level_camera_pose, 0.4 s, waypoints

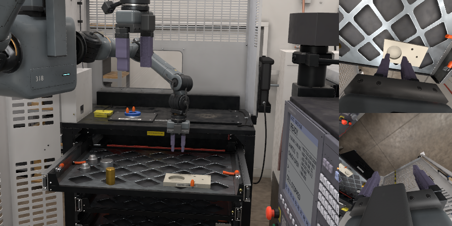R -80 98 1048, 0 100 0, -45 0 -89, 94. L 46 538 1849, 0 100 0, 99 0 -10, 32. Base. Camera 1726, 0 20 98, 100 -2 0
R480525512500600500455500411094 L511635712500600500599500490032 B500500500

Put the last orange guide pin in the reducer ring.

R480524512500600500455500411094 L527649684500600500599500490032
